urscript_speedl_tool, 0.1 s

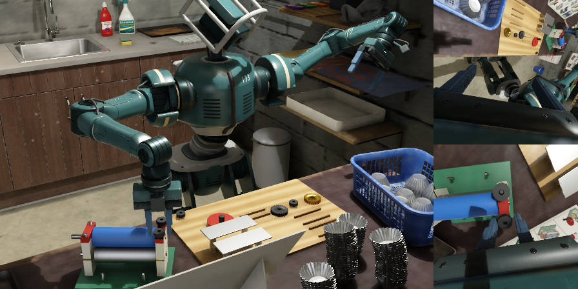R -137 702 1042, 0 100 0, 99 0 11, 34. L 478 505 1625, -51 79 -35, -72 -61 -32, 110. Base. Camera 851, 0 42 91, 100 0 0

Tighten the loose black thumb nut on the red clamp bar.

speedl(in_tool([0.000, 0.000, 0.000, -0.01, 0.00, -0.59]), a=5) # right
rq_move(177) # right
speedl(in_tool([0.000, 0.000, 0.000, 0.00, 0.00, 0.00]), a=5) # left
rq_move(0) # left
set_base([0.000, 0.000, 0.00])
